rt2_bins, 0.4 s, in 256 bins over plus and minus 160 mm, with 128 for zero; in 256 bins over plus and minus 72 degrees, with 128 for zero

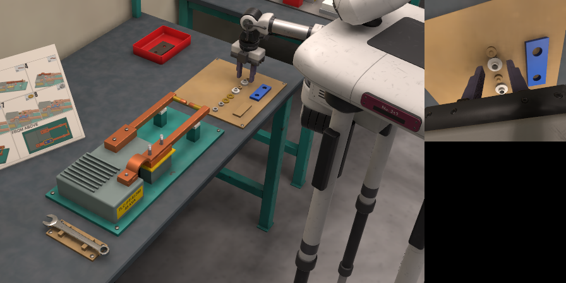R 704 -249 890, 0 1 -100, -98 -18 0, 40. Base. Camera -383 1175 2044, 51 -59 -63, -73 -68 5

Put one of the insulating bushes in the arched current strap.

0 128 127 114 127 128 128 162 128 128 128
